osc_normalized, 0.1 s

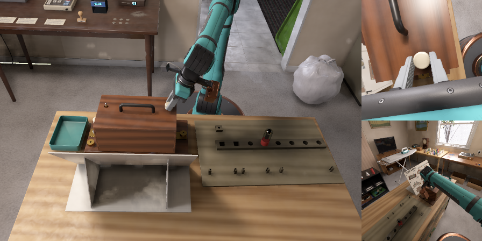R 505 -277 177, -5 -40 -91, -99 11 0, 29. Camera 1329 -367 954, -68 11 -72, 11 99 5

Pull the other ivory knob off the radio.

[0.000, 0.000, 0.042, 0.000, 0.000, 0.000, 1.00]
